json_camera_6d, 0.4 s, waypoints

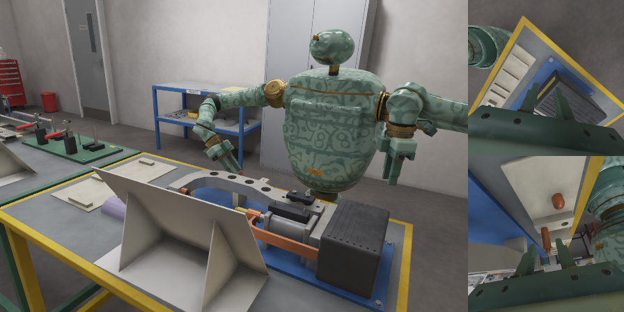R 4 56 1178, 59 80 -8, 51 -30 80, 38. L 424 59 815, -1 93 36, -10 36 -93, 30. Base. Camera 545, 2 -93 -36
{"right": {"position": [0.004, 0.056, 1.178], "rotation": [-0.621, 0.519, 0.588, 0.514, -0.296, 0.805], "gripper": 0.038}, "left": {"position": [0.424, 0.059, 0.815], "rotation": [0.994, 0.051, -0.092, -0.105, 0.357, -0.928], "gripper": 0.030}, "base": [0.000, 0.000, 0.000]}

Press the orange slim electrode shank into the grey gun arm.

{"right": {"position": [0.020, 0.076, 1.175], "rotation": [-0.620, 0.518, 0.588, 0.515, -0.297, 0.804], "gripper": 0.038}, "left": {"position": [0.424, 0.059, 0.815], "rotation": [0.994, 0.051, -0.092, -0.105, 0.358, -0.928], "gripper": 0.030}, "base": [0.000, 0.000, 0.000]}
